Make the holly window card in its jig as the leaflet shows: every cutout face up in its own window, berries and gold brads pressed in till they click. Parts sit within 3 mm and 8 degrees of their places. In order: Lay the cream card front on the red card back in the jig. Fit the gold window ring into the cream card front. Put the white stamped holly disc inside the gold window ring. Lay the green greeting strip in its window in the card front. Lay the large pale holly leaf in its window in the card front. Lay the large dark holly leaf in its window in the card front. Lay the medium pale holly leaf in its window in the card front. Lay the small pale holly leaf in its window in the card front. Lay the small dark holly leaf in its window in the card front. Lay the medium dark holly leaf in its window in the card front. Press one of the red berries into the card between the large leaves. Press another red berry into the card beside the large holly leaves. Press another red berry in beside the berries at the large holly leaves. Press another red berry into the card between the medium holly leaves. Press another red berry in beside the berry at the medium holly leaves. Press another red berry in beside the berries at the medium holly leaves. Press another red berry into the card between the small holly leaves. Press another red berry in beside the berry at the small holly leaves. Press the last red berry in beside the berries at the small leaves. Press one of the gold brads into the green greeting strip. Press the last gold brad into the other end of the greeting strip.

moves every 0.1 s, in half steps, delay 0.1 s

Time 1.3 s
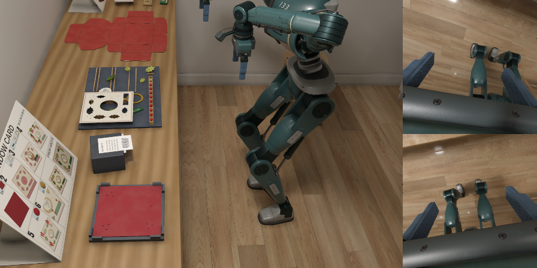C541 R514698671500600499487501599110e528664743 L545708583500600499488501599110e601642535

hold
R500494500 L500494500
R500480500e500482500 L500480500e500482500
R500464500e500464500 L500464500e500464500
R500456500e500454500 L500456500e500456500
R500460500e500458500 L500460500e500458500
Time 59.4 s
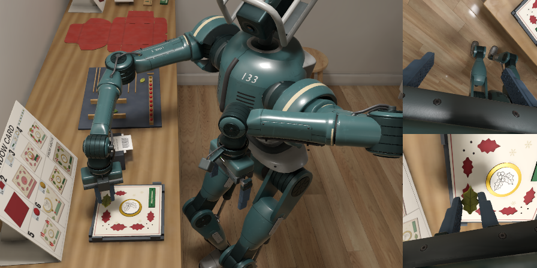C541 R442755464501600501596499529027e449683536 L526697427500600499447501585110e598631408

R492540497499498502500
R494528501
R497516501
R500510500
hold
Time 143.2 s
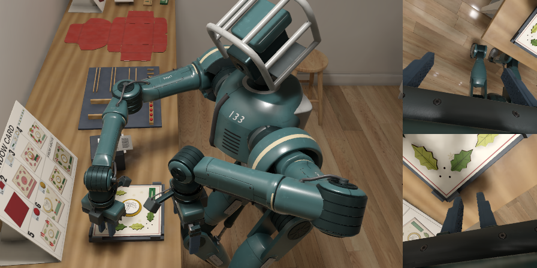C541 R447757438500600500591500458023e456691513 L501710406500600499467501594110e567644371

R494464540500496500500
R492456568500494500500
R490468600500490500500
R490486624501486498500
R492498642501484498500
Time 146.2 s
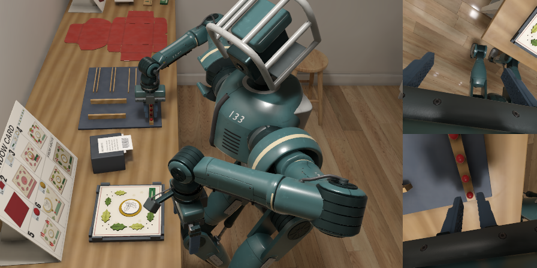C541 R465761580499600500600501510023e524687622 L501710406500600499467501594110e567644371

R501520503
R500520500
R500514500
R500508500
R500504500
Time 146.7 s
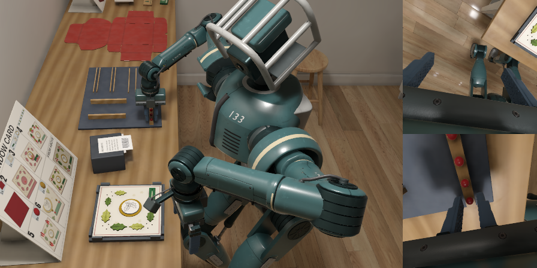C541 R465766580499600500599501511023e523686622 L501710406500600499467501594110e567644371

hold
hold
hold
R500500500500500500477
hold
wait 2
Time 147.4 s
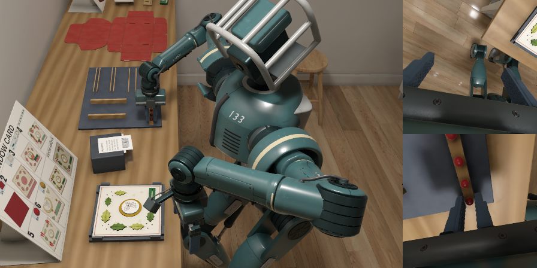C541 R465766580499600500599501511012e522686622 L501710406500600499467501594110e567644371

hold
hold
R500494500
R500486500
R499468494
R494442484
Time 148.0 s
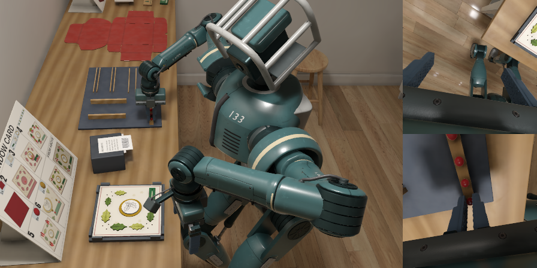C541 R465765580499600500599501511010e523686622 L501710406500600499467501594110e567644371

R486428464500498500500
R476432440
R466452411501496498500
R457474383
R455492367501496498500
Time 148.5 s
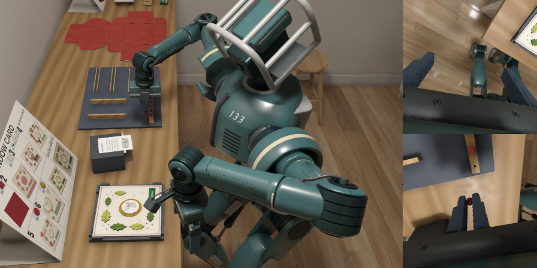C541 R460749567499600501599501512010e512686621 L501710406500600499467501594110e567644371

R458498360498496499500
R464500359497496501500e358492414
R467500358499496502500e371488399 Le500496500
R468500356499496502500e384492386
R472500357497496501500e403494377
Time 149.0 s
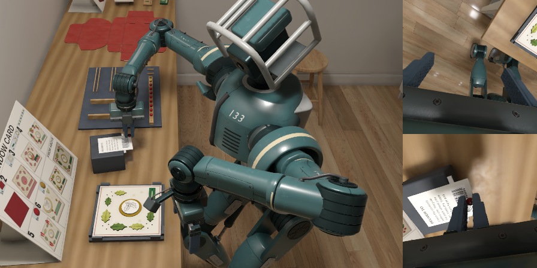C541 R450748530500600500599500516010e472684601 L501710406500600499467501594110e567643371

R477500353497496501500e415498369
R481500351499494502500e431500360
R484500351
R487500353497496501500
R492504353497496501500
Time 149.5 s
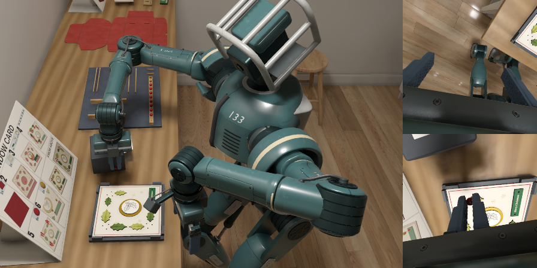C541 R445748491501600500598499520010e451684565 L501710406500600499467501594110e567644371

R496518361497496501500
R498530380497496501500
R499544410
R499550441498498503500
R499552470
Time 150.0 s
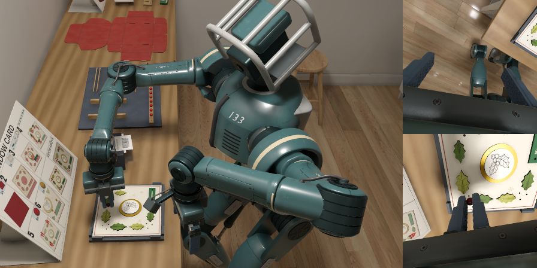C541 R445754457502600499597498523010e449689532 L501710406500600499467501594110e567644371

R495544489
R497536498
R497522501
R499512502
hold
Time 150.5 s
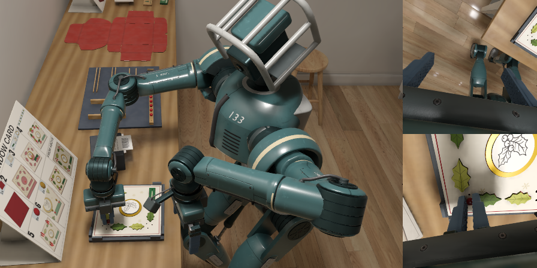C541 R445764453501600498597500523010e451694527 L501710406500600499467501594110e567644371

R499502502
hold
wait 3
R499502502
R499504502
R500508500
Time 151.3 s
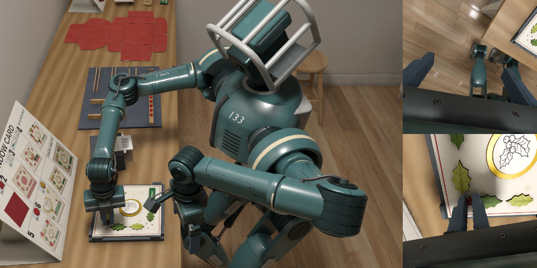C541 R445765453501600498597500523010e451695528 L501710406500600499467501594110e567644371

R500512500
R500512500
hold
R501502498
hold
hold
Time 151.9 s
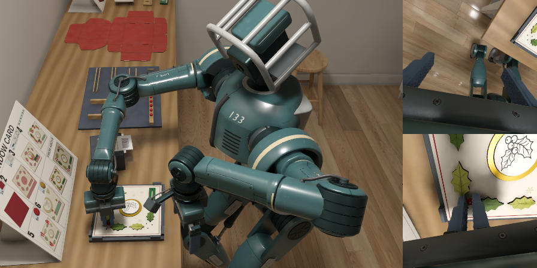C541 R445767453501600499597500523010e451696527 L501710406500600499467501594110e567644371

hold
R501506498
R499510497
R499508497
R499502497
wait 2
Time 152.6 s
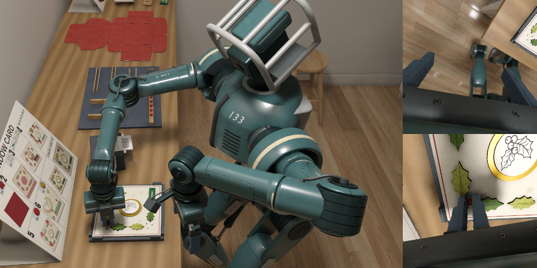C541 R445767453501600499597500523010e451696527 L501710406500600499467501594110e567644371

hold
R499494497
R499488497500498500500
hold
hold
R500504500
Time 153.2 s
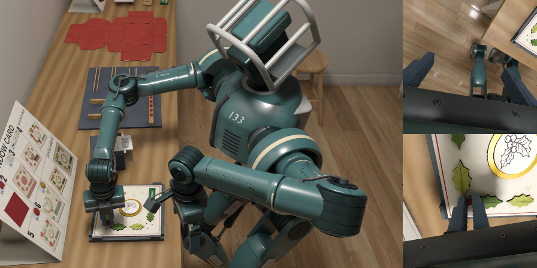C541 R445765453501600499597500524010e451695527 L501710406500600499467501594110e567644371

R500508500
R502514501
R500516500
R500512500
R500508500
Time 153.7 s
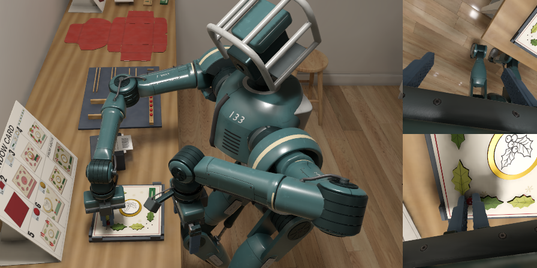C541 R445766453500600499597500524010e451695527 L501709406500600499467501594110e567644371

R502506501
hold
hold
R501516503
R501522503498502499500
R501516503
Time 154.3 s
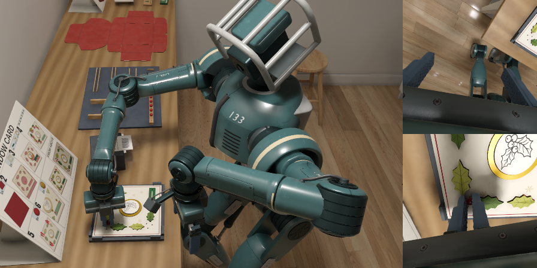C541 R445766453500600498597500524010e451695527 L501709406500600499467501594110e567644371

R501508503
hold
R501506503503500499500
hold
hold
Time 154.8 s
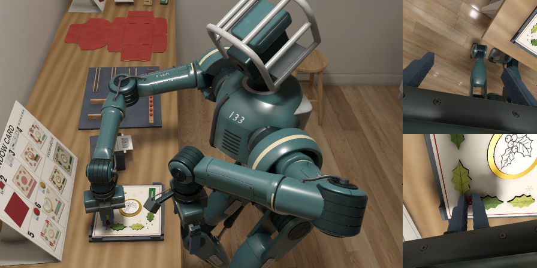C541 R445766453501600498597500524010e451696528 L501710406500600499467501594110e567644371

R501500503
R501494503
hold
hold
R500502500
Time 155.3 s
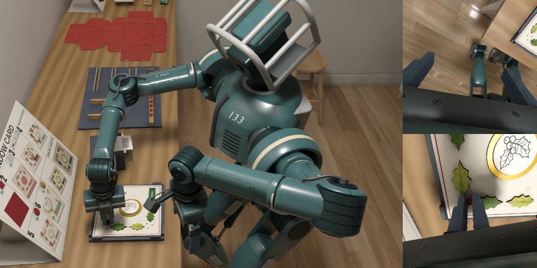C541 R445765453501600499597500524010e451695528 L501710406500600499467501594110e567644371

R500508500
R500518500
R500522500
R500510500
R500502500
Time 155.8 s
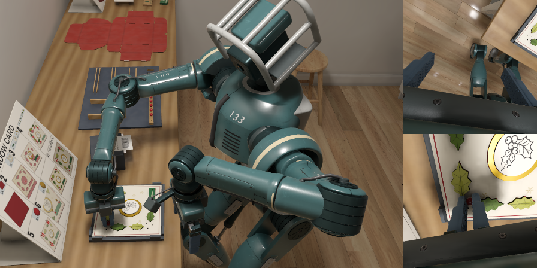C541 R445767453501600499597500524010e451696527 L501709406500600499467501594110e567644371

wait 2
R500500500
hold
R500502500
R500510500
R501516498
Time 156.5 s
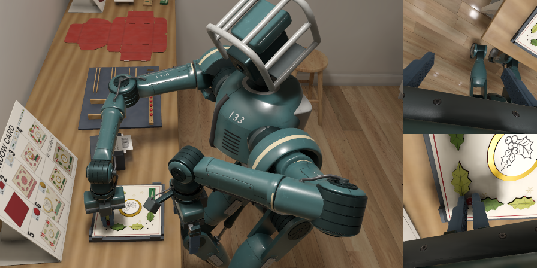C541 R445767453501600499597500524010e451696527 L501710406500600499467501594110e567644371

R501510498
R501502498
R501500498
hold
hold
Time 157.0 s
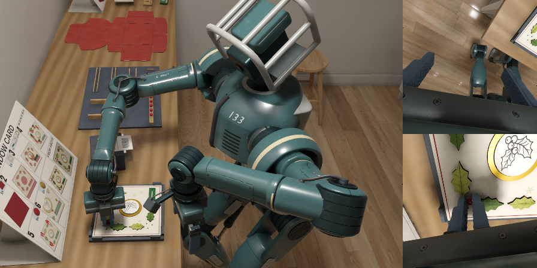C541 R445767453501600499597500524010e451696527 L501710406500600499467501594110e567644371

hold
R501500498498500499514
R500500500498500499504
hold
R499498502
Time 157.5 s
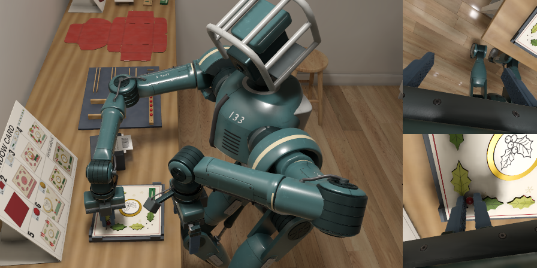C541 R445767453501600498597499524014e451696528 L501710406500600499467501594110e567644371

R500496500
hold
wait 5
R500502500
hold
hold
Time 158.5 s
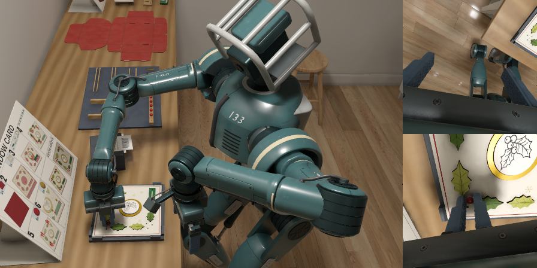C541 R445766453501600498597499524014e451696528 L501710406500600499467501594110e567644371

hold
R500500500500500500486
hold
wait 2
R500504500
R500508500
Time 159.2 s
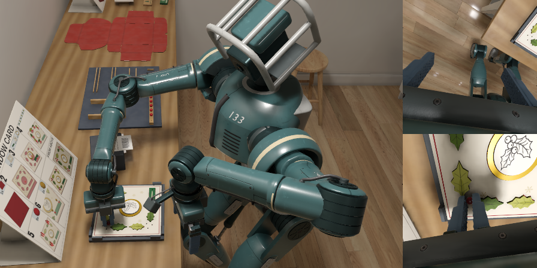C541 R445766453501600498597499523010e451696528 L501710406500600499467501594110e567644371

hold
R500504500
R500502500
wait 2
R500502500500500500514
R500502500500500500513
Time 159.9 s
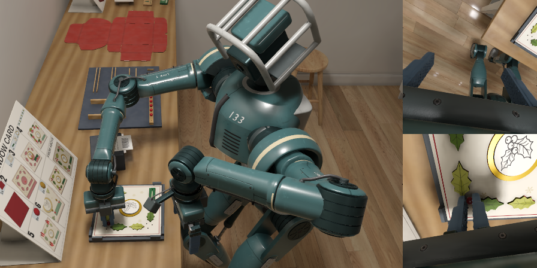C541 R445767453501600498597499524011e451696528 L501710406500600499467501594110e567644371

hold
hold
R497496501
R499488502
R499466509
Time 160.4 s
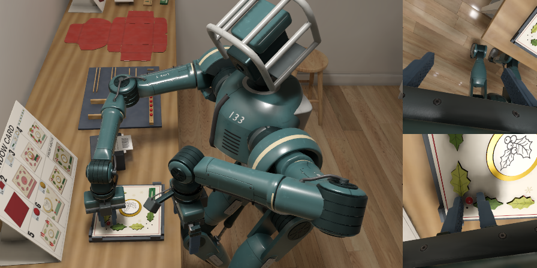C541 R445766453501600498597499524023e451696528 L501710406500600499467501594110e567644371

R499438526500502500500e490458525
R497424554
R497428585500502500500
R498450615501504498500
R501474639503504499500
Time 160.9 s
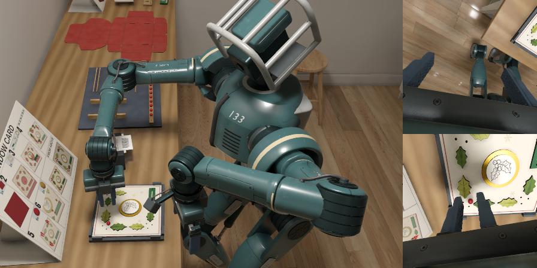C541 R444752464501600498597500522023e448686540 L501710406500600499467501594110e567644371

R505494652503504499500
R508500654501504498500
R512502656501504498500
R517502652503504499500
R519502652503504499500
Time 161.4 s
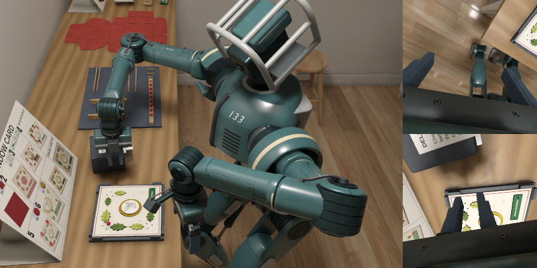C541 R445748503500600499598500518023e456684578 L501710406500600499467501594110e567644371

R523502650501504498500
R529502651501504498500
R534502652503504499500
R536502649503504499500
R541502649501504498500
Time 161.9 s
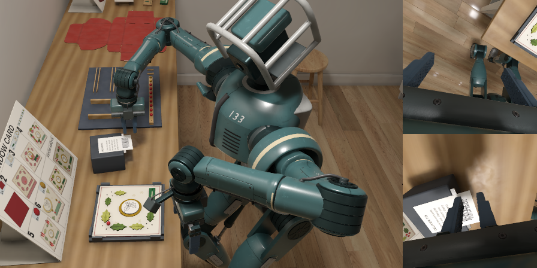C541 R452748547499600500599501514023e493686615 L501710406500600499467501594110e567644371

R543508642501504498500e653510549 Le499500502
R541518630e639510530
R536532607503502499500e610508513
R529546581503504499500
R516554550
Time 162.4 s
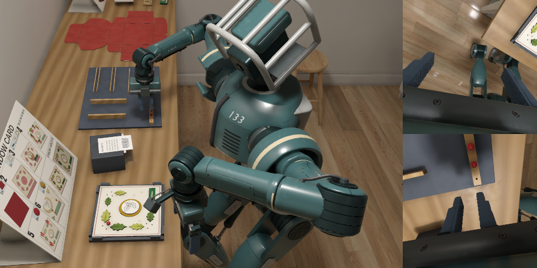C541 R462751579500600501599500512023e523687622 L501709406500600499467501594110e567644371

R509554526
R502546508
R502534501
R500522500
R500512500
